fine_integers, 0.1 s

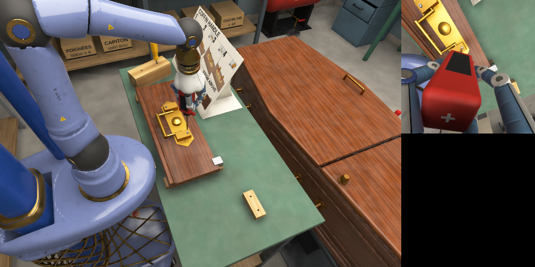R 385 58 228, 4 2 -100, 49 -87 0, 28, tips 0 -47 146, 12 3 148, 5 5 142. Base. Camera 187 -467 809, 25 56 -79, 92 -38 2
38548,5818,22770,-30284,-7850,-708,2838,0,-4688,14583,1218,290,14785,470,541,14222,0,0,0

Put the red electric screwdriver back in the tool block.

38372,6689,22898,-30292,-7780,-705,3433,0,-1524,13727,-2570,-1588,11573,2557,-1459,11773,1,0,0
